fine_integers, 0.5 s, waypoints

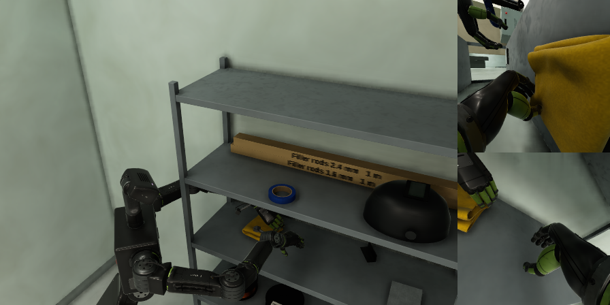R 676 -53 85, 25 13 -96, 85 45 28, 51, tips 15 14 124, 21 80 125, 4 79 125, -13 80 121, -27 82 109. L 690 192 25, 60 11 -79, -13 99 4, 26, tips 15 -26 124, 21 -67 125, 4 -67 125, -13 -67 121, -28 -69 109. Camera 119 -1385 1371, 19 86 -48, 97 -23 -4
67627,-5296,8500,15318,25452,3599,5050,1510,1407,12444,2073,7969,12531,417,7946,12526,-1289,7972,12115,-2722,8217,10944,68995,19209,2494,-1468,24856,1065,2639,1453,-2565,12423,2054,-6728,12543,413,-6680,12506,-1252,-6686,12147,-2752,-6864,10940

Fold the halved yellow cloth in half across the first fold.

67621,-5285,8503,15318,25450,3592,5087,1498,1417,12445,2068,7965,12533,449,7988,12501,-1286,7976,12111,-2713,8217,10945,69024,19227,2432,-1465,24856,1070,1061,1533,-3462,12294,2067,-5922,12380,412,-6211,12456,-1252,-5762,12154,-2770,-5961,10942
